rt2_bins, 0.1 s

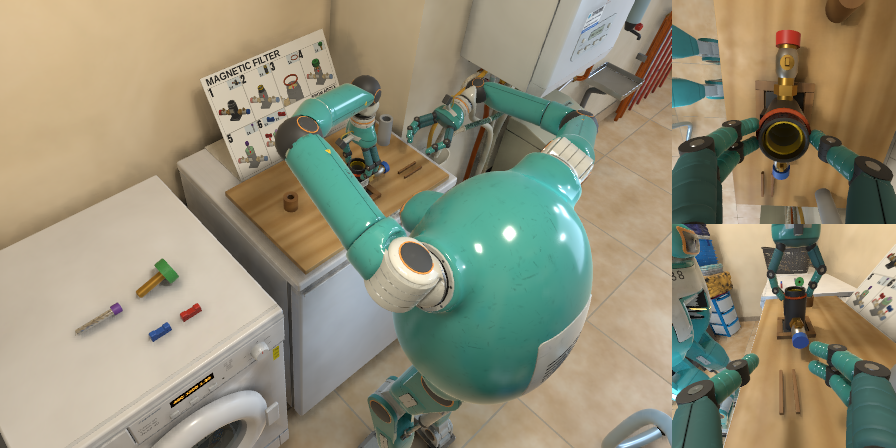R 405 -282 118, 1 94 -34, 100 -1 0, 54, tips 0 -36 146, 12 35 147, -12 35 147. L 440 -73 129, 0 0 -100, 100 0 0, 52, tips 0 36 145, 12 -34 146, -12 -33 146. Base. Camera -291 711 1116, 47 -46 -75, -66 -75 4

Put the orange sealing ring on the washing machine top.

0 128 128 128 128 128 128 144 128 128 128 128 128 128 128 128 128 128 128 132 128 128 128 180 128 128 128 128 128 128 128 128 128 128 128 128
